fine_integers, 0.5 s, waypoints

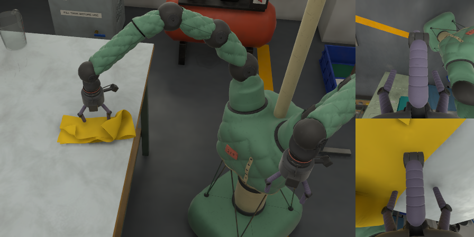R 553 -464 824, -2 -5 -100, 48 -88 3, 101. L 369 302 1046, 0 0 -100, 0 -100 0, 102. Camera 1048 569 2027, -46 -50 -73, -77 64 4
55277,-46423,82407,30081,7595,-532,10134,36925,30166,104608,31403,53,-4,10200

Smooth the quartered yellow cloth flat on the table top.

55964,-45994,82163,27523,14126,-410,10111,36937,30164,104604,31407,53,-6,10200
